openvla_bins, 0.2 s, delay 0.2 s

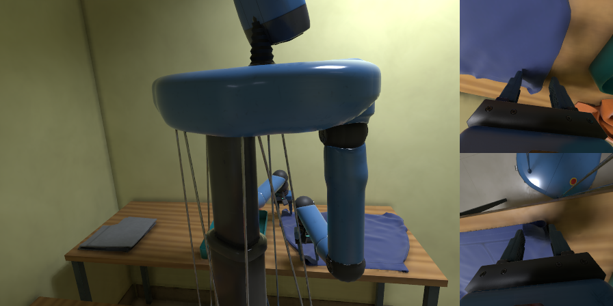R 318 414 1146, 16 95 25, -97 10 22, 50. L 293 312 1529, 20 86 47, -97 9 24, 55. Base. Camera 746, -7 -96 -25

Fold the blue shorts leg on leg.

128 130 128 128 128 129 135 129 129 129 128 128 128 150 128 128 128
